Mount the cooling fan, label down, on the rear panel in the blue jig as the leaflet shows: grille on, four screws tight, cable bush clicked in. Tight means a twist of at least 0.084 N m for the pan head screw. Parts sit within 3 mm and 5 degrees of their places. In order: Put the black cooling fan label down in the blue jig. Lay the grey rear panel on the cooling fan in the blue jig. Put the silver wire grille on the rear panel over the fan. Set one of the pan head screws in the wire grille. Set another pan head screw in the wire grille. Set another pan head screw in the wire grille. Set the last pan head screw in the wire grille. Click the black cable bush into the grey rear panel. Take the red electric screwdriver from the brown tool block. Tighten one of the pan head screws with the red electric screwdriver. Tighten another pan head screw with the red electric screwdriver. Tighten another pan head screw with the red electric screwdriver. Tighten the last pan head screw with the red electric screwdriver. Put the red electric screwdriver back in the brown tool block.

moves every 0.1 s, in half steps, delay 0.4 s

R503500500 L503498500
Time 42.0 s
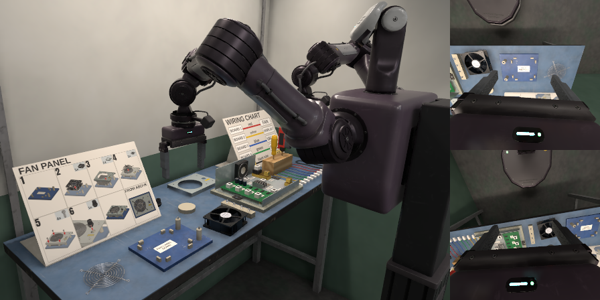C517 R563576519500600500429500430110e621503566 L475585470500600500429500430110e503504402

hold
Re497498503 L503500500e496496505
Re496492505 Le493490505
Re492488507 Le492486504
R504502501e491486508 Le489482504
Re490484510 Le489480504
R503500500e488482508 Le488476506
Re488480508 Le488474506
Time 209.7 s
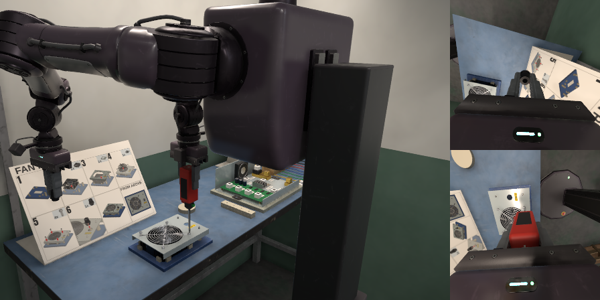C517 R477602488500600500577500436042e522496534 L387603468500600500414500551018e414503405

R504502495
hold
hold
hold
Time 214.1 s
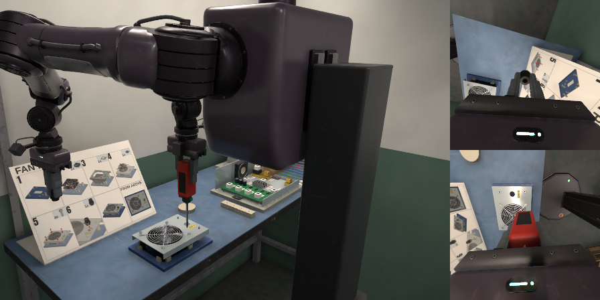C517 R475596488500600499582500443042e522493533 L387603468500600500414500551018e414502405

R409504491502506501500
R440520495500504503500
R473532499
R494522501
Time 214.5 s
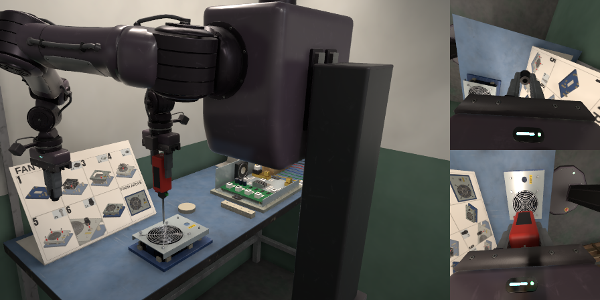C517 R454593487500600500579500438042e510492524 L386603468500600500414500551018e414502405

R503506503
hold
hold
R504504498
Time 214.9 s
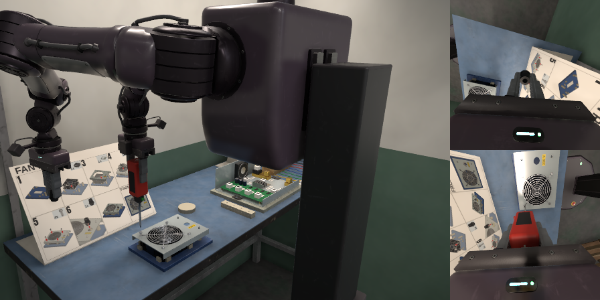C517 R439598485500600500577500436042e501497516 L386603468500600500414500551018e414502405

R507512498
R506514499
R506512499
R504510498
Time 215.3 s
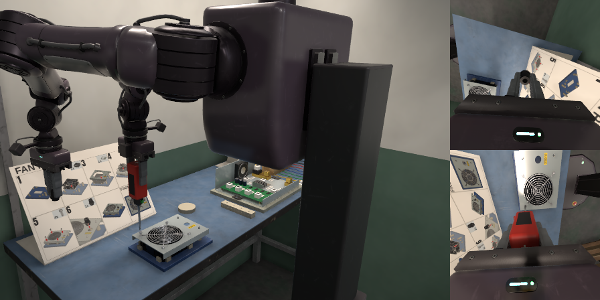C517 R439599485500600500577500436042e500498515 L387603468500600500414500551018e414502405

R504512498
R503512500
hold
R503512500497500500500
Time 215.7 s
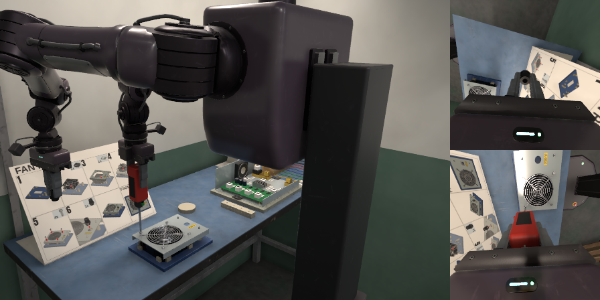C517 R440601485500600501577501436042e500499515 L387603468500600500414500551018e414502405

hold
R506512499
hold
R504512498
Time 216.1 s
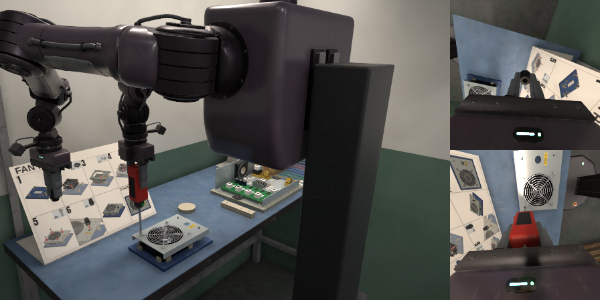C517 R440601485500600501577500436042e499499515 L387603468500600500414500551018e414503406

hold
hold
hold
hold
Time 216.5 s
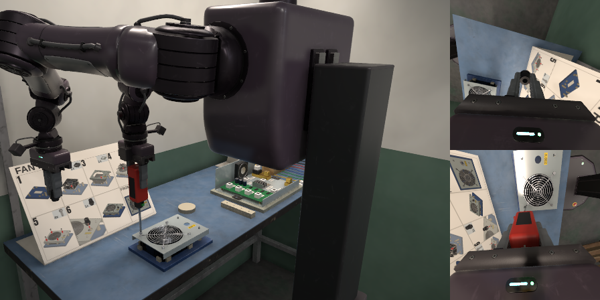C517 R440601485500600501577500436042e500499515 L387603468500600500414500551018e414503406

hold
R504508498
hold
R504510498
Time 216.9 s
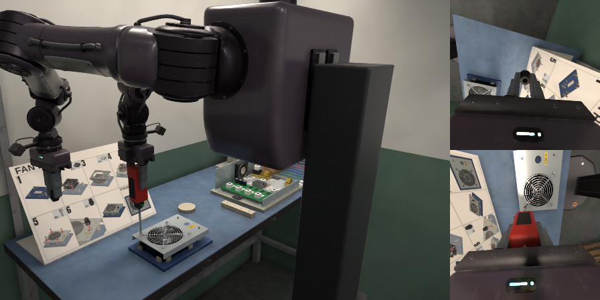C517 R440602485501600501577500436042e499499514 L387603468500600500414500551018e414503406

hold
hold
R504510498
hold
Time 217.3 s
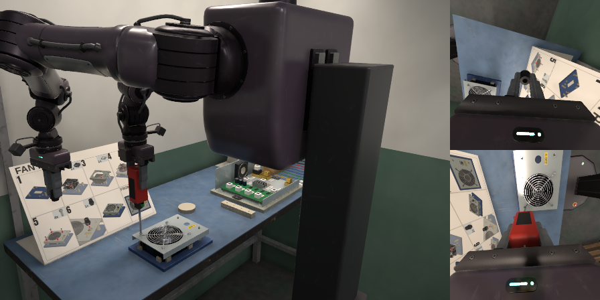C517 R440602485500600501577500436042e499500515 L387603468500600500414500551018e414502405

R504510498
hold
R504510498
hold
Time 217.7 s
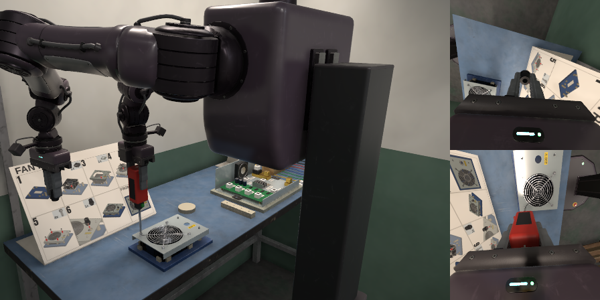C517 R440602485500600501577500436042e499500514 L387603468500600500414500551018e414502405

R504510498
hold
R504510498
R504510498
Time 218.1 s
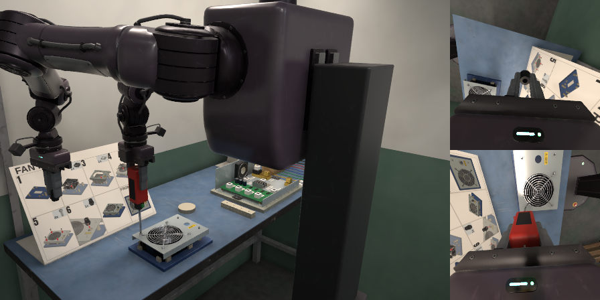C517 R440603485500600501577500436042e499500514 L387603468500600500414500551018e414502405

R504510498
R504510498
R504510498
R504510498
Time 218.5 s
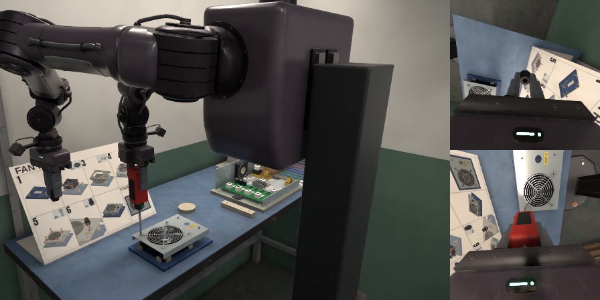C517 R440603485500600501577500436042e499500514 L387603468500600500414500551018e414502405

hold
R506512499
hold
hold
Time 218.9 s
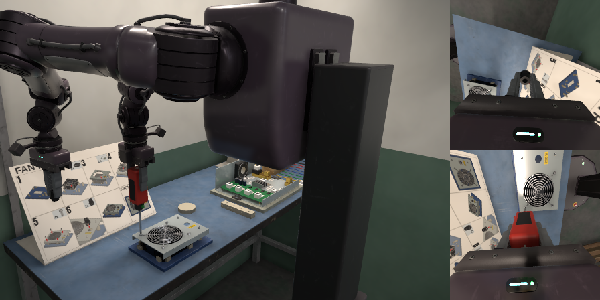C517 R440603485500600501577500436042e499500514 L387603468500600500414500551018e414502405

hold
hold
hold
hold
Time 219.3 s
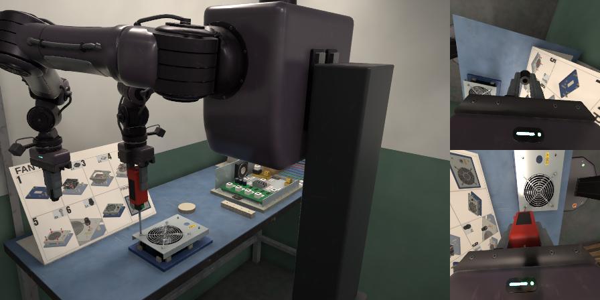C517 R440603485501600501578500438042e499500514 L387603468500600500414500551018e414502405

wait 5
R504506498
R504500498
R504496498497494500500
R504494498497486500500
R504488498499488502500
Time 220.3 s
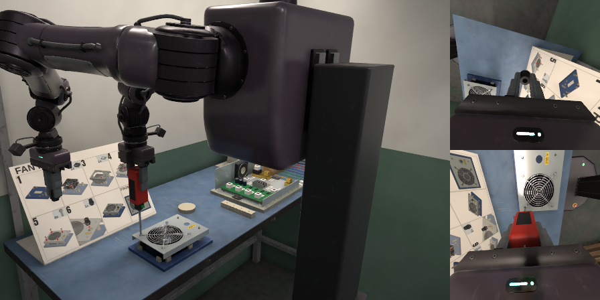C517 R440603485500600501578500437042e499500514 L387603468500600500414500551018e414503406

R504484498e498488496
R503486500
hold
hold
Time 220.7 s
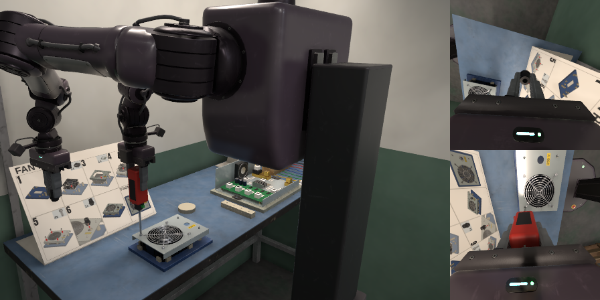C517 R440603485501600500581500441042e499500515 L386603468500600500414500551018e414502405

R504498501
R504494501
R506478502
R512464507
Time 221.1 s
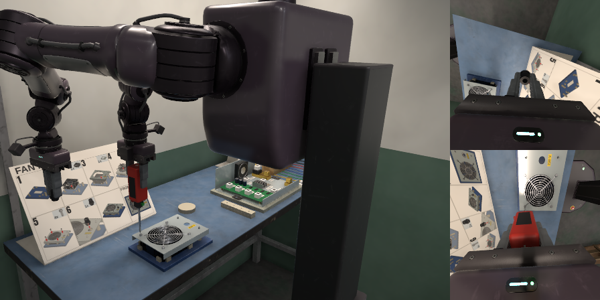C517 R440601485500600500582500443042e500498515 L387603468500600500414500551018e414502405

R530464527500504500500
R546470551500506500500
R558482565500506500500
R561492570500506500500e553490546
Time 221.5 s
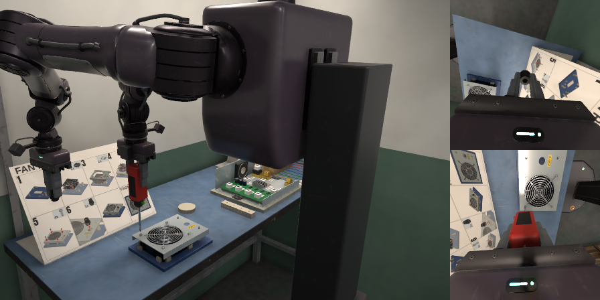C517 R440599485500600500582500443042e500497515 L386603468500600500414500551018e414502405

R563498569500508497500e554492541
R558498562500508500500e553492536
R548498549500506500500
R533496535
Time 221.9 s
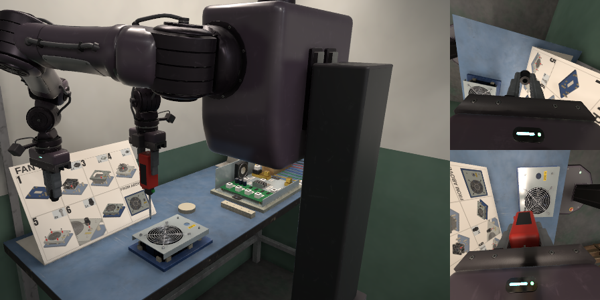C517 R448594495500600500580500440042e510493524 L386603468500600500414500551018e414502405

R517496517
hold
R501496498
hold
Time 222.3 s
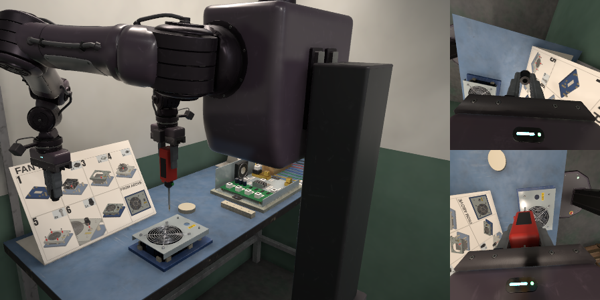C517 R460594509500600500577500436042e522491533 L387603468500600500414500551018e414502405

hold
hold
B500498500
B501494500
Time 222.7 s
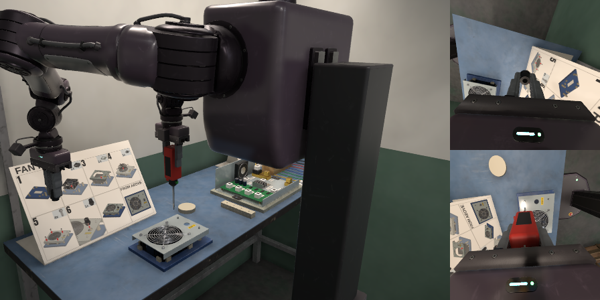C517 R462594511500600500576500436042e524490534 L387603468500600500414500551018e414502405

B501487500
B501479501
B502472501
R509498505 B503466500
B503461500
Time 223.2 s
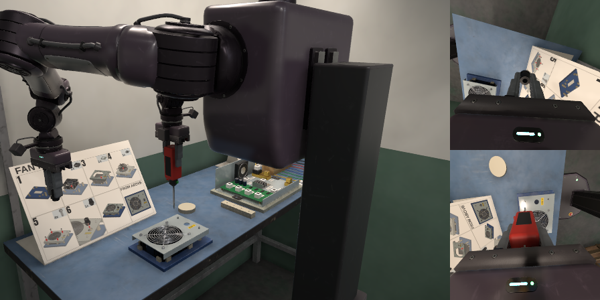C517 R462593511500600500576500436042e525490535 L387603469500600500414500551018e415502406

B504455501
B504450501
B504446501
B505442501
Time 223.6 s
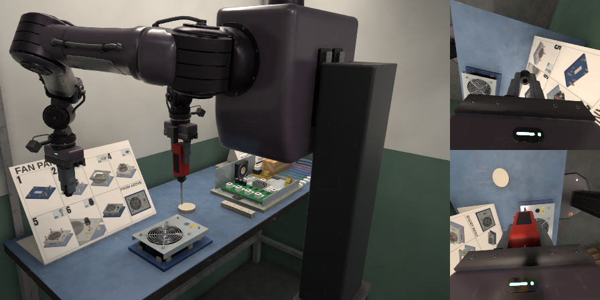C517 R469594521500600500577500436042e532490544 L394603478500600500414500551018e422502416

B505439500
B505437500
B505436501
B505435501
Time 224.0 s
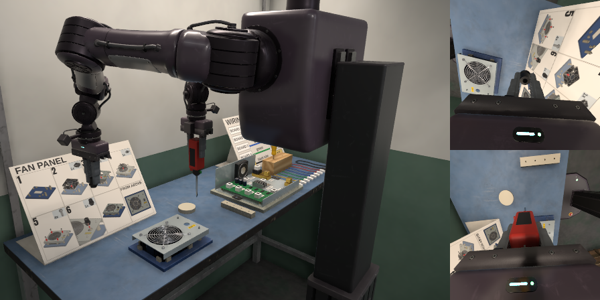C517 R481594538501600500577500436042e544490562 L406603495500600500414500551018e434502433

B505435501
B505436501
B505437501
B505440501
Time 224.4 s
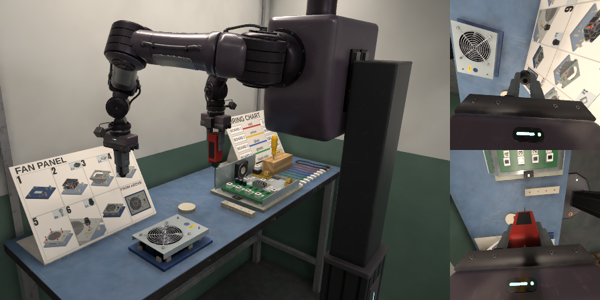C517 R497594561500600500577500436042e560490584 L422603518500600500414500550018e450502455

B505443501
B504447501
B504451500
B503456500
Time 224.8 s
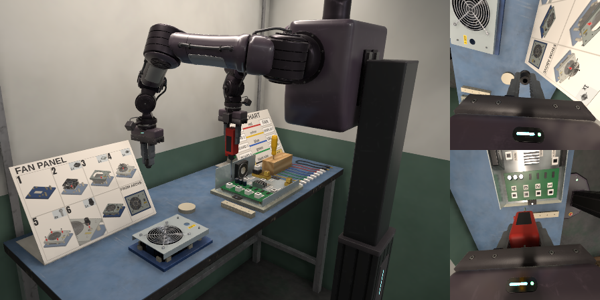C517 R513594584500600500577500436042e576490607 L439603541500600500414500550018e467502478

B503461501
B503467501
B502474500
B501481500
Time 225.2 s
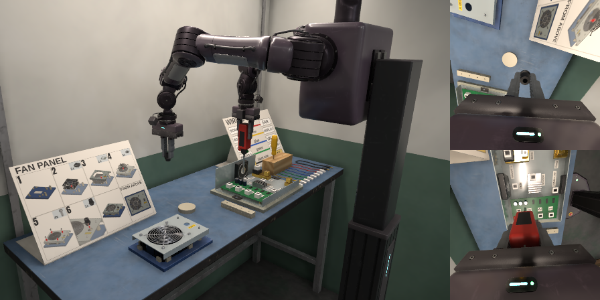C517 R527594604500600500577500436042e589490627 L452603560500600500413500550018e480502497

B501487500
hold
hold
hold
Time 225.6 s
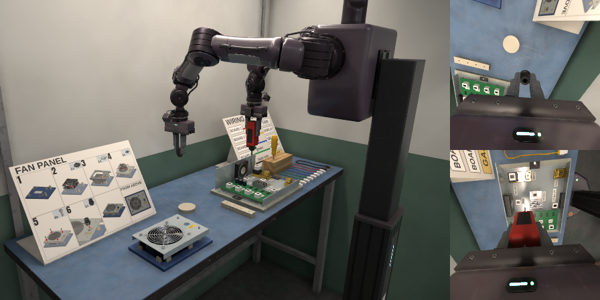C517 R536594616500600500577500437042e598490639 L461603572500600500413500550018e489502509

hold
hold
hold
R517490517 L508506478
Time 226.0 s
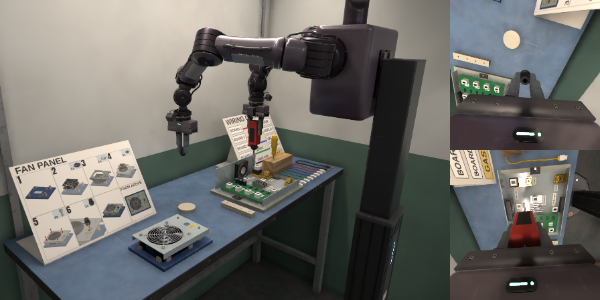C517 R538594618500600500577500437042e599490642 L463603575500600500413500550018e491502512

R529482534 L512518450500498500500
R541476548500502500500 L515528425
R548472555500502500500 L519532410500498500500
R542476550 L520536403500496500500
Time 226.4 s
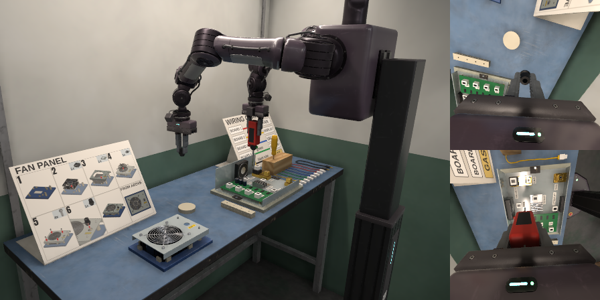C517 R537594618500600500577500437042e599490642 L462603574500600500413500550018e491502512

R532482536 L518538404
R515490520 L517538406500498500500e501508432
Re497494497 L516538405500498500500
L516536405500496500500e510520428
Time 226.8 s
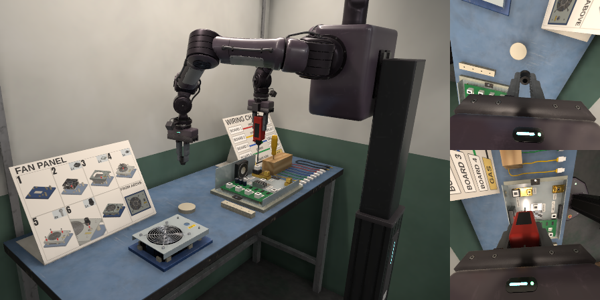C517 R545589628500600500577500436042e610488646 L465609560500600500413500549018e488504498

R501496498 L518536404e517532421
L520538403500496500500e523532421
L518538404e524520432
L518540409500498500500e523516446
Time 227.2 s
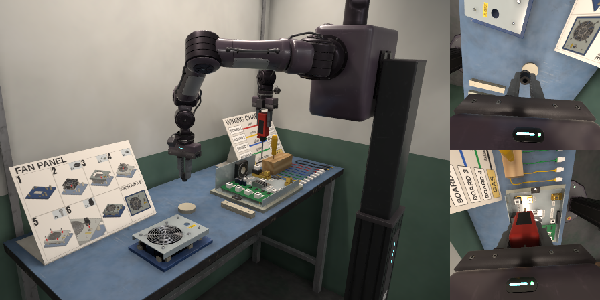C517 R549588633500600500577500436042e615487647 L468617539500600500412500547018e489506480

L516542417500498500500
L511546445
L506544474e502522501
L503526493e498522509
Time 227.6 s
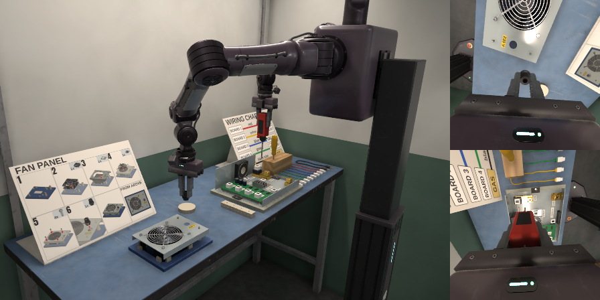C517 R549588633500600500577500436042e615487647 L472626518500600500410500544018e493511462

L504506498
hold
hold
L503498500
